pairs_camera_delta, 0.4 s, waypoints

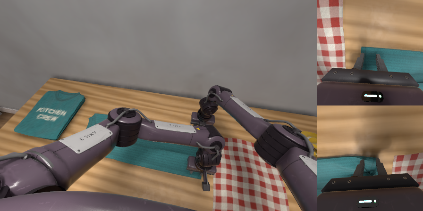R 223 130 823, 0 62 79, 98 15 -12, 34. L 175 308 683, 0 62 78, -98 -16 12, 34. Base. Head 12 52. Camera 1596, 0 -62 -79

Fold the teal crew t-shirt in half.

R: position x=+4 y=+19 z=+12 rotation rx=-0.5 ry=+0.3 rz=+0.4 | L: position x=+6 y=+17 z=+14 rotation rx=-0.2 ry=+0.7 rz=+0.0 | base forward=+0 left=+0 turn_left=+0.0
